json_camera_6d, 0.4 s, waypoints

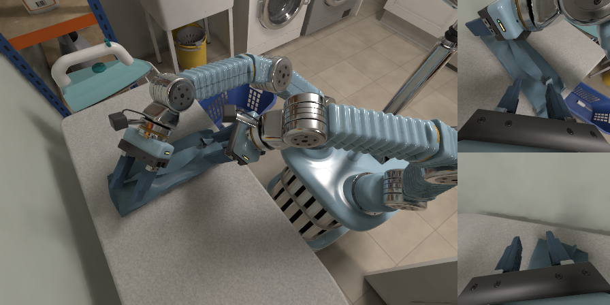R -212 77 505, -43 90 4, -86 -43 29, 48. L -32 -11 553, -71 18 69, 26 -83 49, 48. Camera 1424, -2 -51 -86
{"right": {"position": [-0.212, 0.077, 0.505], "rotation": [-0.284, -0.089, -0.955, -0.856, -0.425, 0.294], "gripper": 0.048}, "left": {"position": [-0.032, -0.011, 0.553], "rotation": [-0.660, -0.521, -0.541, 0.258, -0.834, 0.488], "gripper": 0.048}}

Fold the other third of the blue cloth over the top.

{"right": {"position": [-0.209, 0.079, 0.504], "rotation": [-0.276, -0.081, -0.958, -0.853, -0.439, 0.283], "gripper": 0.053}, "left": {"position": [-0.029, -0.009, 0.551], "rotation": [-0.667, -0.503, -0.550, 0.225, -0.840, 0.494], "gripper": 0.053}}
